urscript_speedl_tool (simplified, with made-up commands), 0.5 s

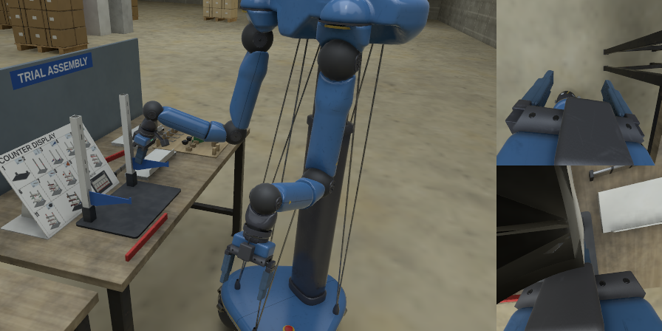R -403 668 1439, -31 95 9, 27 0 96, 2. L 17 677 755, -20 94 -28, -87 -4 49, 94. Base. Camera 1537, 2 42 91, 100 -4 0

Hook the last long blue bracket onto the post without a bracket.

right: speedl(in_tool([0.003, 0.001, 0.013, 0.00, 0.00, 0.00]), a=5)
right: rq_move(254)
left: speedl(in_tool([0.000, 0.000, 0.000, 0.00, 0.00, 0.00]), a=5)
left: rq_move(0)
set_base([0.000, 0.001, 0.001])
